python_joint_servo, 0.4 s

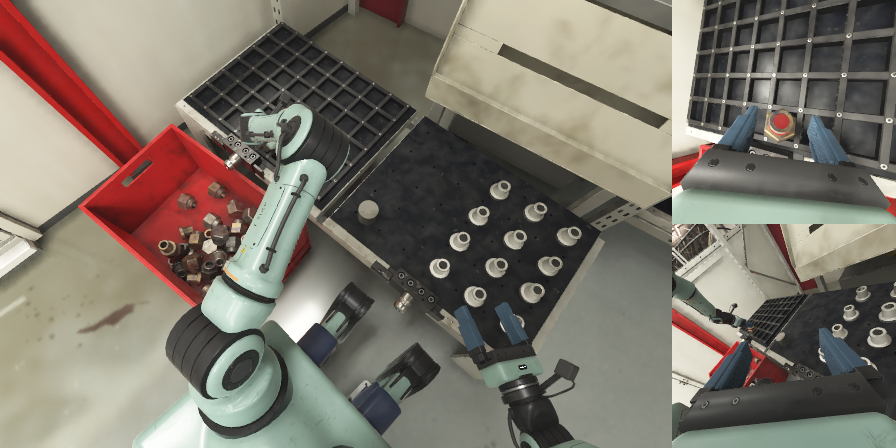R joints 11 25 -13 139 98 71 19, 300 -98 590, 52 82 -22, 72 -56 -40, 94. L joints 4 56 -64 93 123 33 40, 355 597 434, 43 40 -81, 3 -90 -43, 71. Torso joints 23. Camera 43 40 1272, 26 25 -93, 70 -71 0
right.servo_j([0.200, 0.434, -0.228, 2.421, 1.705, 1.232, 0.335])
right.gripper.move(0.094)
left.servo_j([0.072, 0.969, -1.125, 1.621, 2.146, 0.582, 0.706])
left.gripper.move(0.071)
torso.move(0.023)

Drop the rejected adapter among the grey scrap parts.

left.servo_j([0.173, 1.064, -1.075, 1.499, 2.190, 0.579, 0.714])
